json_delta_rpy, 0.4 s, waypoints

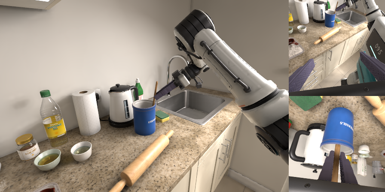R 298 -667 202, 79 -5 -61, 6 100 0, 16. L 315 86 315, -8 -84 -53, -96 -8 26, 128. Camera 338 19 464, 3 -93 -35, -100 -2 -4

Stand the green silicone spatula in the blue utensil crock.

{"right": {"position": {"x": 0.3, "y": -0.2, "z": -1.9}, "rotation": {"roll": 0.0, "pitch": 0.0, "yaw": -0.1}, "grip": 0.00}, "left": {"position": {"x": -0.4, "y": -0.3, "z": 0.1}}}
